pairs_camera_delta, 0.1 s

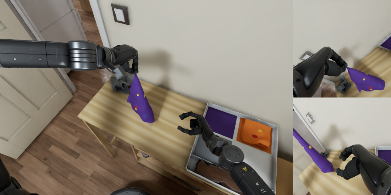R 152 109 692, -82 -1 58, 31 -85 43, 33, tips 15 23 124, 24 71 125, 6 71 125, -10 40 66, -22 40 59. L -47 -103 596, 21 39 89, -59 78 -20, 0, tips 12 -40 125, 24 -47 125, 6 -48 125, -10 -43 56, -22 -42 51. Base. Camera 1613, -5 -58 -81

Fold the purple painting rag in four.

R: position x=+0 y=+0 z=+0 grip=+1 thumb thumb_x=+0 thumb_y=+0 thumb_z=+0 ring ring_x=+0 ring_y=+0 ring_z=+0 little little_x=+0 little_y=+0 little_z=+0 | L: position x=-1 y=+0 z=+0 thumb thumb_x=+4 thumb_y=-15 thumb_z=-5 index index_x=-3 index_y=+6 index_z=-2 middle middle_x=+0 middle_y=+4 middle_z=-2 ring ring_x=+0 ring_y=+0 ring_z=+0 little little_x=+1 little_y=+1 little_z=+1 | base forward=+0 left=+0 turn_left=+0.0
